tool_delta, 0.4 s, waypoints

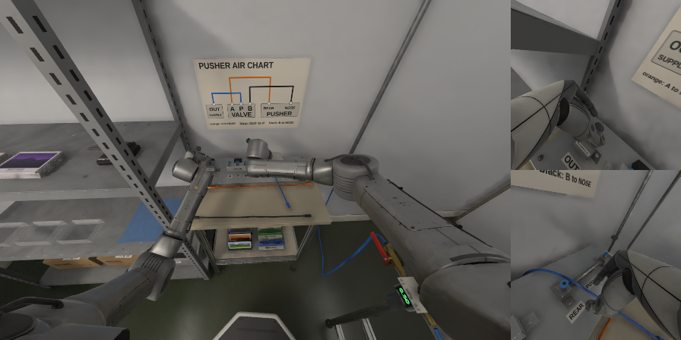R 78 597 631, -11 96 24, 92 0 40, 19, tips 15 26 135, 17 76 136, 7 47 80, -11 44 71. L -247 550 663, 49 56 67, 82 -2 -58, 5, tips 17 -35 122, 19 -66 124, 7 -47 80, -11 -44 71. Base. Head 3 44. Camera 668, 0 70 72, 100 0 0

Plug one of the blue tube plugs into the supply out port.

R503513525499498502501t500500500i500500500m500501500r500500500 L500500500500500500501t500500500i500501500m500500500r500499499 B500500500
